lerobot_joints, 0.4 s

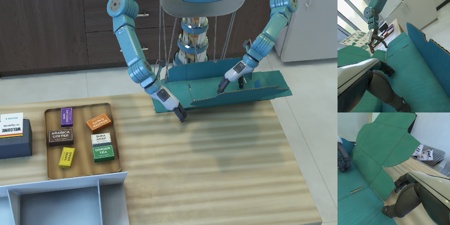R joints 45 26 -41 51 85 -49 -27, 569 -196 823, -16 39 -91, 90 44 3, 51, tips 15 14 124, 21 80 125, 4 80 126. L joints 36 16 -46 78 52 -59 -35, 478 37 816, 2 -1 -100, -39 92 -2, 89, tips 15 7 124, 21 -98 126, 5 -96 124. Torso joints 369. Base. Camera 1846 -529 2222, -67 16 -73, 18 98 5
{"right_j1.pos": 45.3, "right_j2.pos": 26.4, "right_j3.pos": -41.0, "right_j4.pos": 51.0, "right_j5.pos": 84.5, "right_j6.pos": -49.2, "right_j7.pos": -27.1, "right_grip.pos": 54, "right_thumb_x.pos": 15.0, "right_thumb_y.pos": 13.7, "right_thumb_z.pos": 124.3, "right_index_x.pos": 21.0, "right_index_y.pos": 79.8, "right_index_z.pos": 125.4, "right_middle_x.pos": 4.0, "right_middle_y.pos": 80.5, "right_middle_z.pos": 125.6, "left_j1.pos": 36.2, "left_j2.pos": 15.6, "left_j3.pos": -45.8, "left_j4.pos": 77.8, "left_j5.pos": 52.4, "left_j6.pos": -58.5, "left_j7.pos": -34.7, "left_grip.pos": 92, "left_thumb_x.pos": 15.1, "left_thumb_y.pos": 6.6, "left_thumb_z.pos": 124.5, "left_index_x.pos": 21.2, "left_index_y.pos": -98.3, "left_index_z.pos": 125.5, "left_middle_x.pos": 4.7, "left_middle_y.pos": -95.5, "left_middle_z.pos": 124.2, "t1.pos": 368.9, "forward.pos": 0.0, "left.pos": 0.0, "turn_left.pos": 0.0}

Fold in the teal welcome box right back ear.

{"right_j1.pos": 43.2, "right_j2.pos": 31.3, "right_j3.pos": -41.6, "right_j4.pos": 57.8, "right_j5.pos": 91.8, "right_j6.pos": -56.8, "right_j7.pos": -37.1, "right_grip.pos": 54, "right_thumb_x.pos": 15.2, "right_thumb_y.pos": 13.5, "right_thumb_z.pos": 124.4, "right_index_x.pos": 21.0, "right_index_y.pos": 80.0, "right_index_z.pos": 125.4, "right_middle_x.pos": 4.0, "right_middle_y.pos": 80.4, "right_middle_z.pos": 125.7, "left_j1.pos": 36.1, "left_j2.pos": 15.3, "left_j3.pos": -46.2, "left_j4.pos": 76.0, "left_j5.pos": 52.4, "left_j6.pos": -58.2, "left_j7.pos": -35.6, "left_grip.pos": 92, "left_thumb_x.pos": 15.2, "left_thumb_y.pos": 3.7, "left_thumb_z.pos": 124.4, "left_index_x.pos": 21.1, "left_index_y.pos": -98.3, "left_index_z.pos": 125.5, "left_middle_x.pos": 3.7, "left_middle_y.pos": -101.8, "left_middle_z.pos": 126.2, "t1.pos": 368.2, "forward.pos": 0.1, "left.pos": 0.0, "turn_left.pos": 0.0}
